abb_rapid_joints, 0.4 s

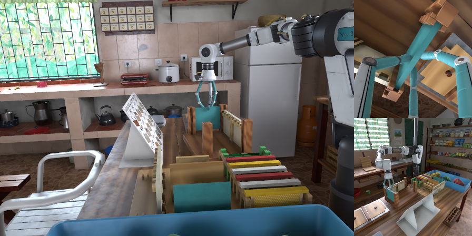R joints 74 117 -91 79 -80 74 -126, 176 -764 174, 1 -2 -100, -6 -100 2, 22, tips 0 -9 200, 18 12 199, -18 12 200. Torso joints 421. Base. Camera 634 544 496, -21 -94 -26, -97 22 -4
MoveAbsJ [74.2,117.1,-91.2,79.4,-80.4,74.4,-125.6], vmax, fine, tool0;
g_MoveTo 21.7;
Set_thumb [0.0,-8.9,199.8];
Set_index [17.8,12.1,199.5];
Set_middle [-17.8,11.8,199.6];
Set_torso [421.4];
Set_base [0.0,0.0,0.0];

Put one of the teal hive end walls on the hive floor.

MoveAbsJ [74.3,116.3,-94.3,78.8,-79.8,71.3,-125.9], vmax, fine, tool0;
g_MoveTo 16.8;
Set_thumb [0.0,13.0,192.8];
Set_index [15.7,1.8,199.2];
Set_middle [-15.7,2.7,198.8];
Set_base [0.0,0.1,0.0];
